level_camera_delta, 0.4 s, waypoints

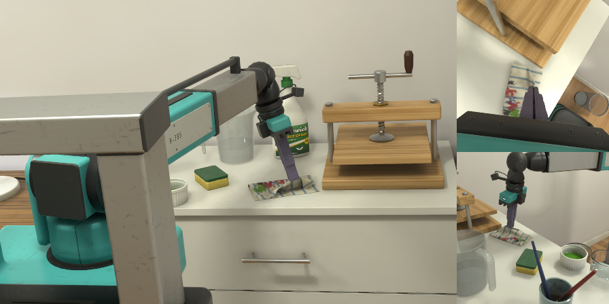R 101 699 1804, 24 97 -4, 23 -9 -97, 2. Camera 1565, -3 33 94, 100 9 0

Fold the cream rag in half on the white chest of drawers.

R498495509466496497499
